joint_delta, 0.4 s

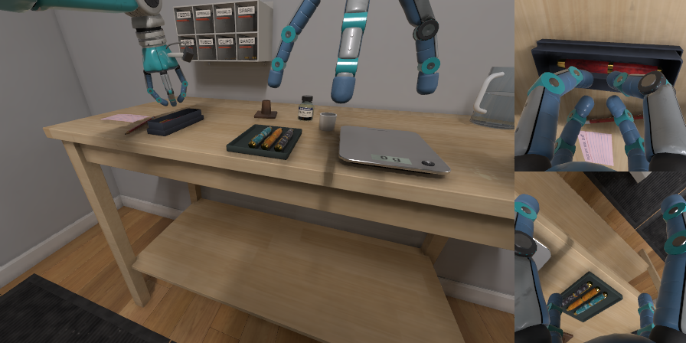R joints 87 14 -51 84 81 -111 -6, 418 30 154, 0 0 -100, 0 100 0, 126, tips 0 -73 123, 72 0 123, 0 72 123, -72 0 123. L joints 74 52 -54 44 -102 83 -130, 645 448 75, 20 -1 -98, -70 -70 -14, 23, tips 0 18 123, 18 0 123, 0 -18 123, -18 0 123. Torso joints 411. Head 20 28. Camera 163 31 175, 83 30 -47, 34 -94 0

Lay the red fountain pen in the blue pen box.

R499500499501499501500500 L509538504561512540529525t500517500i516500500m500484500r484500500 E499500
